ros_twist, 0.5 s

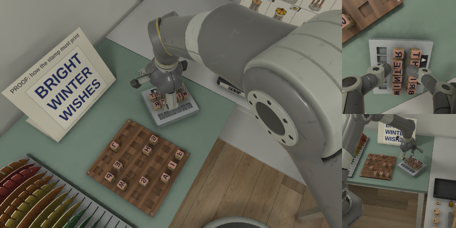R 693 32 70, 7 0 -100, 99 -9 7, 27, tips 0 -26 175, 30 111 168, 0 24 178, -30 111 168. Camera 310 263 749, 40 -28 -87, -51 -86 5

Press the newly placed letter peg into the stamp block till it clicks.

twist: {linear: {x: 0.000, y: 0.000, z: 0.002}, angular: {x: 0.00, y: 0.00, z: 0.00}}
gripper: {position: 0.012}
thumb: {thumb_x: 0.000, thumb_y: 0.014, thumb_z: 0.002}
index: {index_x: 0.000, index_y: 0.019, index_z: -0.014}
middle: {middle_x: 0.000, middle_y: -0.020, middle_z: 0.002}
ring: {ring_x: 0.000, ring_y: 0.020, ring_z: -0.016}
